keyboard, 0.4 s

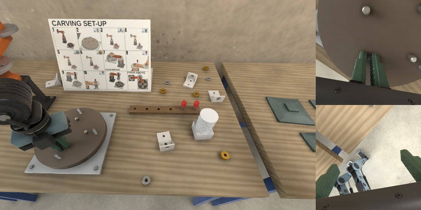R 482 267 44, 0 100 -1, 82 -1 -58, 110. L -295 411 178, 0 100 -1, 88 1 48, 9. Base. Head 0 50. Camera 471, 0 77 64, 100 0 0

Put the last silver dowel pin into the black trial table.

L> f1 z38
